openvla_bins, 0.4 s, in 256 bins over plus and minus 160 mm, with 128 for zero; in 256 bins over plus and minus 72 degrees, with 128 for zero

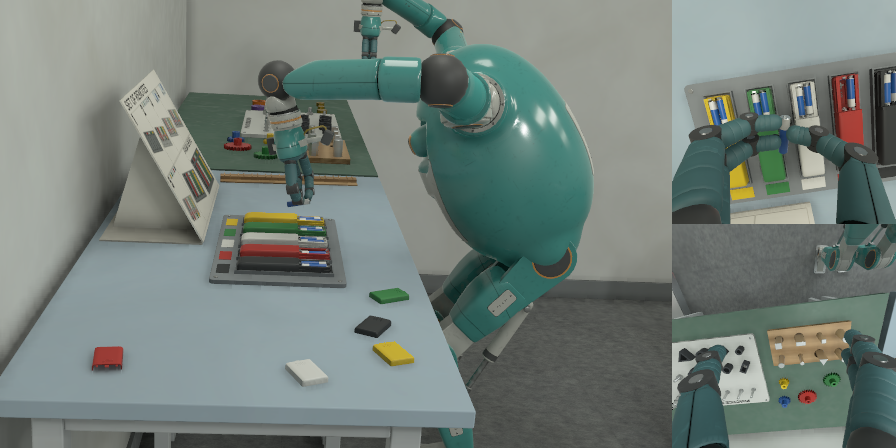R 88 -431 2495, -6 95 29, -2 29 -96, 126, tips 0 -75 146, 12 74 147, -12 74 147. L -64 -39 1683, 18 95 25, -15 28 -95, 4, tips 0 11 130, 12 -10 130, -12 -10 131. Base. Camera 537, 6 -96 -29

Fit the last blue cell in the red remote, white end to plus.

128 128 128 128 128 128 255 128 128 128 128 128 128 128 128 128 152 163 71 129 112 120 0 128 128 128 128 128 128 128 128 128 128 128 128
